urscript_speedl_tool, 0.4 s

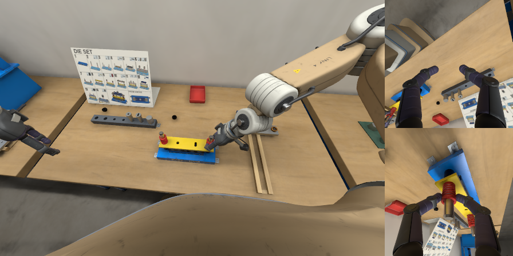R 76 474 247, -32 92 23, -58 -1 -81, 24, tips 0 -21 145, 0 20 146. L -441 362 173, 0 100 0, -81 0 59, 42, tips 0 29 146, 0 -29 147. Base. Head -9 56. Camera 597, 0 83 55, 100 0 0

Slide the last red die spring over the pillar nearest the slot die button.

speedl(in_tool([0.001, 0.000, 0.002, 0.00, 0.00, 0.00]), a=5) # right
rq_move(196) # right
set_thumb([0.000, -0.038, 0.011]) # right
set_index([0.000, 0.056, 0.019]) # right
speedl(in_tool([0.000, 0.000, 0.000, 0.00, 0.00, 0.00]), a=5) # left
rq_move(170) # left
set_thumb([0.000, 0.000, 0.000]) # left
set_index([0.000, 0.000, 0.000]) # left
set_base([0.000, 0.000, 0.000])
set_head([0.00, 0.00])
